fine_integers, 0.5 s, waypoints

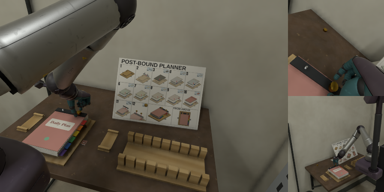R 550 64 80, 0 0 -100, 100 -3 0, 18, tips 15 23 124, 15 70 126, 6 43 73, -10 40 64, -22 40 57. Base. Camera -56 -287 592, 84 9 -53, 15 -99 7
54970,6397,8008,22574,21843,53,1848,1451,2323,12415,1505,7039,12557,632,4303,7341,-1015,3960,6417,-2160,3965,5727,0,0,0

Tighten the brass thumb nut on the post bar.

54748,6285,8054,11866,28891,701,1859,1497,2321,12422,1488,7056,12549,579,4327,7340,-1005,4006,6584,-2168,3960,5918,21,11,-4
